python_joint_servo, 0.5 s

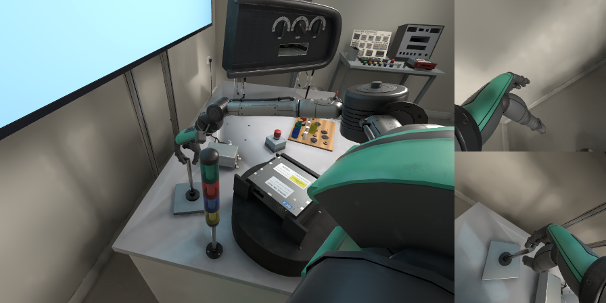R joints 78 69 -91 94 90 -41 -10, 528 -307 959, -1 -1 -100, 84 54 -1, 18, tips 15 31 124, 23 63 126, 6 63 125, -10 40 66, -22 39 59. L joints 9 29 -12 121 2 -97 52, 449 280 947, -1 0 -100, -82 -57 1, 96, tips 15 12 123, 21 -106 124, 4 -106 125, -13 -107 122, -28 -104 102. Torso joints 344. Base. Head -42 38. Camera 81 -58 1412, 56 -53 -64, -67 -74 3
right.servo_j([1.368, 1.203, -1.586, 1.634, 1.572, -0.712, -0.183])
right.gripper.move(0.018)
right.move_thumb(0.015, 0.031, 0.124)
right.move_index(0.023, 0.063, 0.126)
right.move_middle(0.006, 0.063, 0.125)
right.move_ring(-0.010, 0.040, 0.066)
right.move_little(-0.022, 0.039, 0.059)
left.servo_j([0.159, 0.503, -0.213, 2.110, 0.027, -1.701, 0.907])
left.gripper.move(0.096)
left.move_thumb(0.015, 0.012, 0.123)
left.move_index(0.021, -0.106, 0.124)
left.move_middle(0.004, -0.106, 0.125)
left.move_ring(-0.013, -0.107, 0.122)
left.move_little(-0.028, -0.104, 0.102)
torso.move(0.344)
base.move(0.000, 0.000, 0.000)
head.move(-0.732, 0.662)

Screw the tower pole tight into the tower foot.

right.servo_j([1.290, 0.977, -1.410, 1.173, 2.083, -1.194, -1.332])
right.gripper.move(0.007)
right.move_thumb(0.015, 0.038, 0.124)
right.move_index(0.024, 0.061, 0.125)
right.move_middle(0.006, 0.056, 0.125)
right.move_little(-0.021, 0.039, 0.060)
left.servo_j([0.159, 0.503, -0.214, 2.112, 0.027, -1.702, 0.908])
